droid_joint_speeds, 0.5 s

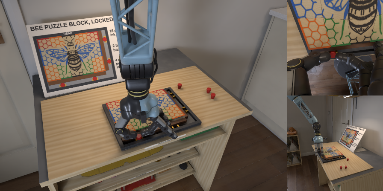R joints -35 50 -37 116 52 33 80, 630 39 36, -2 -4 -100, -49 -87 4, 10, tips 0 -23 158, 30 105 171, 0 10 161, -30 108 171. Torso joints 505. Camera 263 371 591, 57 -54 -62, -68 -74 1

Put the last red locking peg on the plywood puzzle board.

[-0.05, -0.07, -0.08, 0.00, -0.09, 0.07, 0.04, 1.00, 0.000, 0.002, 0.000, 0.000, -0.007, 0.004, 0.000, 0.000, 0.000, 0.000, -0.010, 0.005, 0.000]
